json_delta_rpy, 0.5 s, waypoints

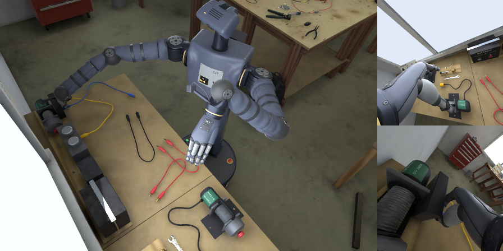R 486 -712 62, -1 0 -100, -50 -87 0, 10, tips 13 32 124, 20 56 125, 7 57 125, -10 43 56, -22 42 51. L 585 171 462, 0 0 -100, -100 0 0, 96, tips 15 12 123, 21 -106 124, 4 -106 125, -13 -107 122, -28 -104 102. Base. Camera 1071 362 1248, -55 -27 -79, -49 87 5

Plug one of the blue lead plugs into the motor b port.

{"right": {"position": {"x": -3.9, "y": 1.5, "z": -0.4}, "rotation": {"roll": 0.0, "pitch": -0.2, "yaw": 0.0}, "grip": 0.00, "thumb": {"thumb_x": 9.8, "thumb_y": 33.1, "thumb_z": -14.1}, "index": {"index_x": -0.4, "index_y": -17.8, "index_z": -7.9}, "middle": {"middle_x": -1.6, "middle_y": -15.6, "middle_z": -8.5}, "ring": {"ring_x": -0.2, "ring_y": -0.6, "ring_z": -0.3}, "little": {"little_x": 0.3, "little_y": 0.0, "little_z": -0.1}}, "left": {"position": {"x": 1.3, "y": -0.4, "z": -0.6}, "rotation": {"roll": 0.0, "pitch": 0.1, "yaw": 0.0}}}
